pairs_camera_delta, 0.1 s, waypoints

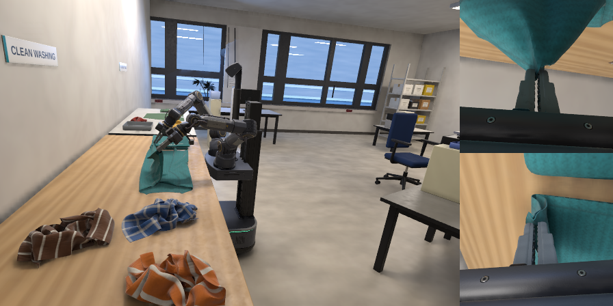R -502 -81 1745, -59 80 11, 78 53 34, 3. L -350 -21 1274, -74 65 -13, 40 28 -87, 3. Base. Camera 1318, 7 -96 -28

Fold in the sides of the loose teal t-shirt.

R: position x=+0 y=+0 z=+0 grip=+3 | L: position x=+0 y=+0 z=+0 rotation rx=+0.0 ry=+0.0 rz=+0.1 grip=-3 | base forward=+0 left=+1 turn_left=+0.0
